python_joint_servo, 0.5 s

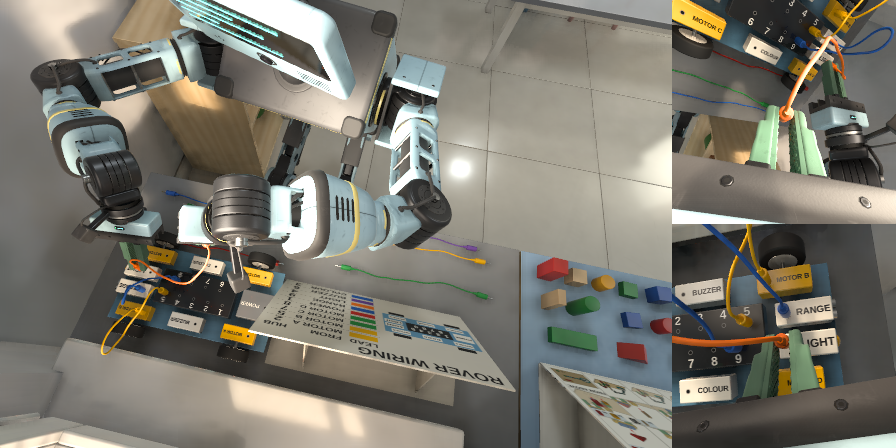R joints 139 42 -83 104 74 -80 50, 643 -172 844, 53 12 -84, 22 -98 0, 11. L joints 146 16 -68 72 110 -92 91, 579 -4 991, 3 -49 -87, 43 -78 46, 12. Torso joints 181. Base. Camera 713 252 1565, -38 -9 -92, -34 94 5
right.servo_j([2.420, 0.732, -1.445, 1.815, 1.295, -1.391, 0.878])
right.gripper.move(0.011)
left.servo_j([2.552, 0.279, -1.178, 1.264, 1.915, -1.612, 1.586])
left.gripper.move(0.012)
torso.move(0.181)
base.move(0.000, 0.000, 0.000)

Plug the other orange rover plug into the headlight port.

right.servo_j([2.392, 0.735, -1.454, 1.826, 1.266, -1.371, 0.891])
right.gripper.move(0.000)
left.servo_j([2.511, 0.313, -1.191, 1.359, 1.866, -1.587, 1.542])
left.gripper.move(0.000)
